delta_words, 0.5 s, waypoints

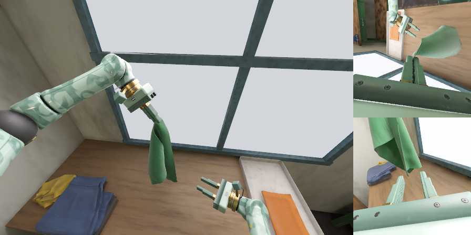R 113 599 279, -84 12 54, 54 0 84, 35. L -72 300 369, 57 79 -23, -76 61 21, 2. Base. Head 8 38. Camera 1610, 0 62 79, 100 0 0

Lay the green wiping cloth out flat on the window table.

R left 5 down 24 near 13 tipaway 1 cw 5 tipleft 1 open 1 L left 3 up 9 away 5 tipnear 1 ccw 13 close 2 B500500500 E502501
